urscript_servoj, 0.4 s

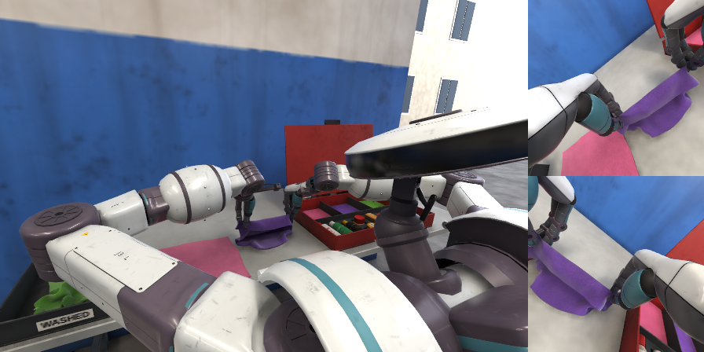R joints 129 55 -87 122 50 -71 65, 758 -155 932, 20 0 -98, 97 14 19, 0, tips 21 48 154, 27 68 155, 4 62 155. L joints 128 42 -85 117 55 -80 70, 752 51 933, 8 0 -100, -99 13 -8, 2, tips 22 -44 154, 31 -68 156, 6 -66 155. Torso joints 278. Base. Camera -59 343 1361, 87 -40 -28, -41 -91 2
servoj([2.2432, 0.9645, -1.5197, 2.1339, 0.8775, -1.2378, 1.1283]) # right
rq_move(255) # right
set_thumb([0.021, 0.048, 0.154]) # right
set_index([0.027, 0.068, 0.155]) # right
set_middle([0.004, 0.062, 0.155]) # right
servoj([2.2405, 0.7318, -1.4804, 2.0479, 0.9669, -1.3949, 1.2185]) # left
rq_move(250) # left
set_thumb([0.022, -0.044, 0.154]) # left
set_index([0.031, -0.068, 0.156]) # left
set_middle([0.006, -0.066, 0.155]) # left
set_torso([0.278])
set_base([0.000, 0.000, 0.0000])

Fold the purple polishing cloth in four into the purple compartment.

servoj([2.2448, 0.9632, -1.5174, 2.1326, 0.8812, -1.2404, 1.1263]) # right
set_thumb([0.025, 0.077, 0.142]) # right
set_index([0.029, 0.048, 0.147]) # right
set_middle([0.006, 0.052, 0.150]) # right
servoj([2.2421, 0.7311, -1.4784, 2.0464, 0.9698, -1.3970, 1.2167]) # left
rq_move(255) # left
set_thumb([0.023, -0.061, 0.148]) # left
set_index([0.029, -0.057, 0.151]) # left
set_middle([0.007, -0.061, 0.152]) # left
set_base([0.000, 0.000, -0.0001])
